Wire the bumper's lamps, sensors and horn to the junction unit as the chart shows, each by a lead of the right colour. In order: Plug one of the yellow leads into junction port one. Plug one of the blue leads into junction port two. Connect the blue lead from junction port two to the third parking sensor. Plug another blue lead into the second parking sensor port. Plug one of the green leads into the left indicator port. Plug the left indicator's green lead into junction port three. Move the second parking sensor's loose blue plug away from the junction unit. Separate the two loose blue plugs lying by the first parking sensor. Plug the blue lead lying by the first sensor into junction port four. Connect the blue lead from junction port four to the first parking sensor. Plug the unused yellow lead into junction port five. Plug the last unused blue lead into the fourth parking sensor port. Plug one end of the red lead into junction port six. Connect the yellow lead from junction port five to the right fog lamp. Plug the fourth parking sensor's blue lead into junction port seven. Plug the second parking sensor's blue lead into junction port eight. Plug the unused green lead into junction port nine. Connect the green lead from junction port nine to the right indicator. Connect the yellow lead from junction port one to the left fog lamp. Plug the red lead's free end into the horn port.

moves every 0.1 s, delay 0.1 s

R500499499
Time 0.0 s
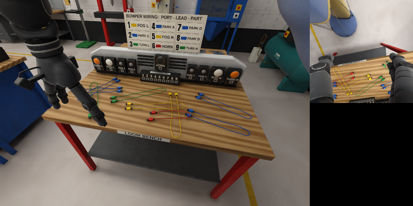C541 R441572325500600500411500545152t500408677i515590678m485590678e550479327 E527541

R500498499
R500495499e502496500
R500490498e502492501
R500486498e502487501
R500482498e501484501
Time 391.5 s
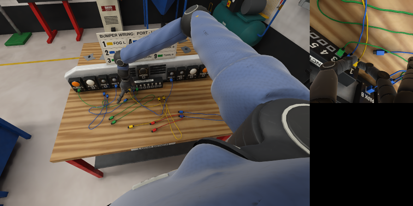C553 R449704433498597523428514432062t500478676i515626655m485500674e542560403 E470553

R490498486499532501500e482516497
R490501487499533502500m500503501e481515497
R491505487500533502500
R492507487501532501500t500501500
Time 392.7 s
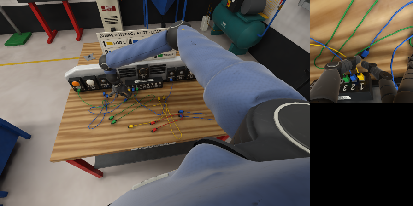C553 R442707423512598517402508520058t500488676i515626655m485510678e529573401 E470553

Rt500490500m500509500
hold
Rm500509500
hold
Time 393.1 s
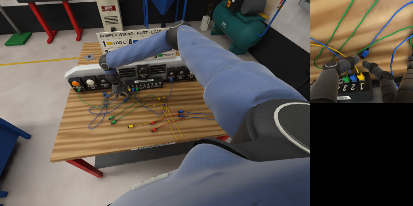C553 R442707423512598517402508520067t500481676i515626655m485516678e528573401 E470553

hold
hold
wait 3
R498505504
R497511510
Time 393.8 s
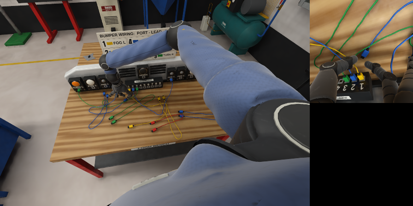C553 R442707423512598517402508520073t500478676i515626655m485520678e529573401 E470553

R497513508
R498512502e492508497
R498509496501499500500e493505498
R497504493
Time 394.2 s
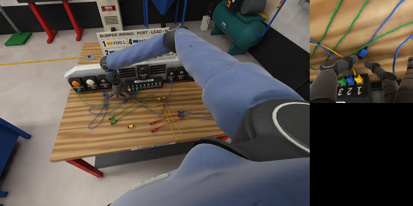C553 R441713426512598517402509520073t500478676i515626655m485520678e526577400 E470553

R496501489
R495499488
R495500489
R496501491
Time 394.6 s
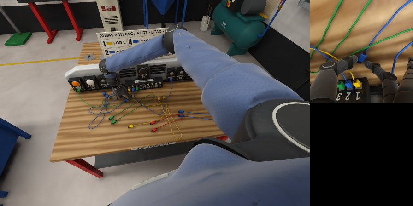C553 R439714423512598518402508520073t500478676i515626655m485520678e524577399 E470553

hold
hold
hold
R499498498
hold
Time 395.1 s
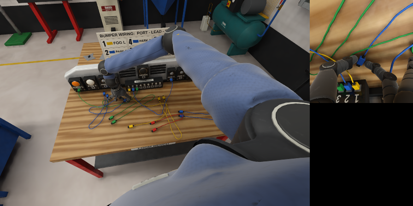C553 R438715421512598518402508519073t500478676i515626655m485520678e524578399 E470553

R499499498
hold
R500499499
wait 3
Rt500506500m500494500
Rt500508500
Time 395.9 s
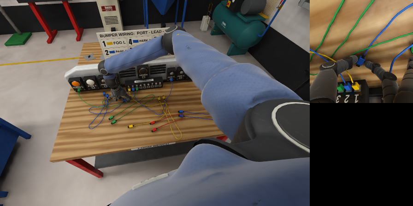C553 R438715421512598518402508519073t500478676i515626655m485520678e523578399 E470553

Rt500511500
Rt500511500m500497500
Rt500512499m500495499
Rt500510498m500491498
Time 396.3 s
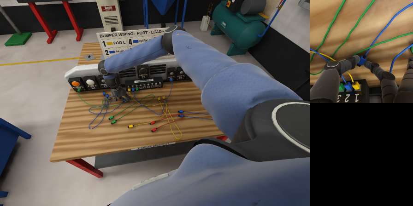C553 R438714421512598518402509519064t500485678i515626655m485519679e523578399 E470553

Rt500507496m500487496
Rt500502495m500484494
Rt500496497m500483494
Rt500495496m500484493
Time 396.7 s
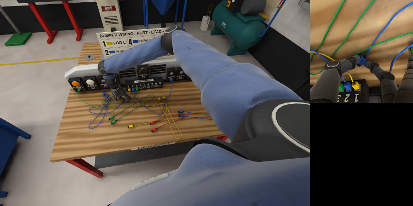C553 R438714421512598518402508519064t500484677i515626655m485517679e523578399 E470553

Rt500499496m500485493
Rt500504497
Rt500512499m500494497
hold
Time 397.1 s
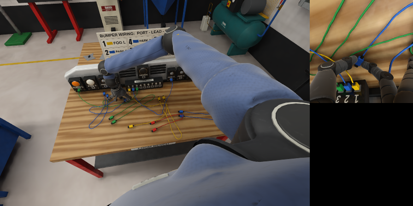C553 R438715421512598518402508519068t500478675i515626655m485510676e523578399 E470553

R499496499
R499488498m500503502
R500479498m500503502
R500473499m500502502
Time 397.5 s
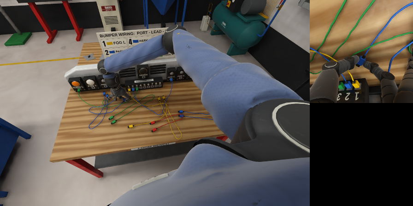C553 R438712421512598518402508520065t500484676i515626655m485517679e524577399 E470553

R500476499t500506499m500497501
R500486499m500491498
Rm500485495
hold
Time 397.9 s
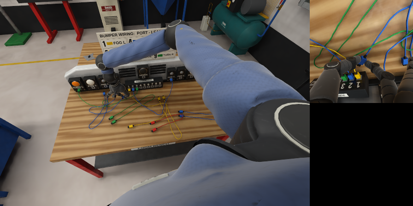C553 R438704421511598518402508519063t500487676i515626655m485520681e526572401 E470553

hold
Rm500494496
hold
Rm500493496
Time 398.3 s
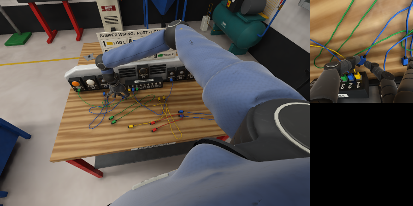C553 R438704421512598518402508520064t500486677i515626655m485518680e526573400 E470553

Rm500489495
Rm500485494
Rm500484494
hold
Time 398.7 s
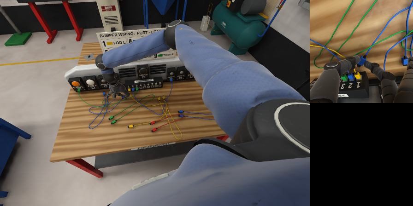C553 R438704421512598518402508520064t500485677i515626655m485517678e526573401 E470553

hold
hold
hold
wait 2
R510491498500503500500e505491502
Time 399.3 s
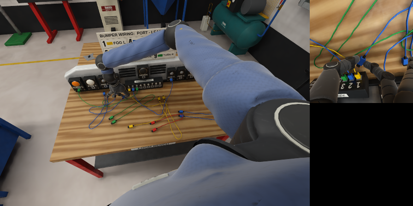C553 R438704421512598518402508520064t500484677i515626655m485516678e526573401 E470553

R521484498500507500500e511478505
R529483494500510500500e520477506
R532487486499512500500e520482505
R531492480499513500500e518484504
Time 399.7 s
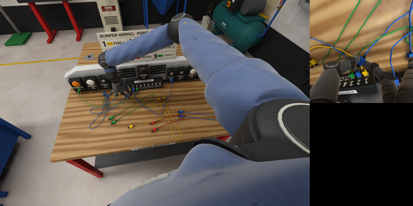C553 R446700420513598517404508528064t500484677i515626655m485516678e531565402 E470553

R528497476500514500500e516494502
R525503471500513499500e516503501
R522505468499512499500e508501500
R517510465499511499500e499498500
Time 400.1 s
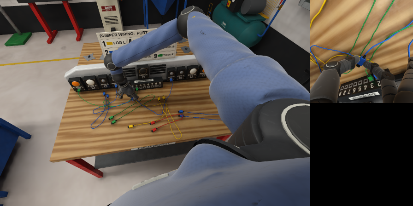C553 R458699411515598514412507546064t500484677i515626655m485516678e539561404 E470553

R513512463499510500500e499502500
R511516464499509500500
R511516471499507500500
R511517484500504499500
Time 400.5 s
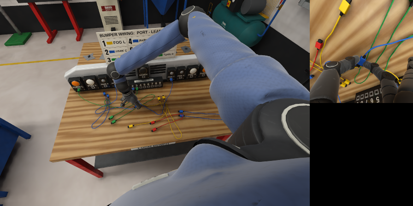C553 R465704396517598511420508559064t500484677i515626655m485516678e540562404 E470553

R511517494500502499500
R507515499
R504511500
R501505500
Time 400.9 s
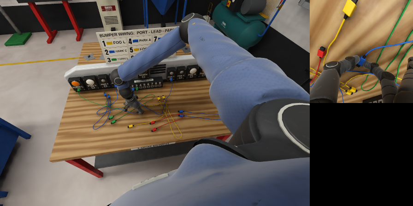C553 R469712392519598510422508562064t500484677i515626655m485516678e541568403 E470553

R500501499
hold
hold
hold
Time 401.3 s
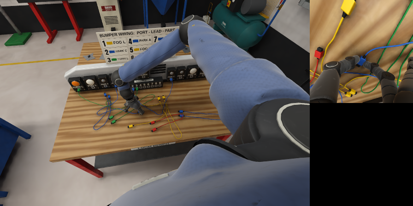C553 R470713392519598510422509562064t500484677i515626655m485516678e541569403 E470553

hold
hold
Rt500488500m500508500
Rt500491498m500508499
Rt500492497m500508499
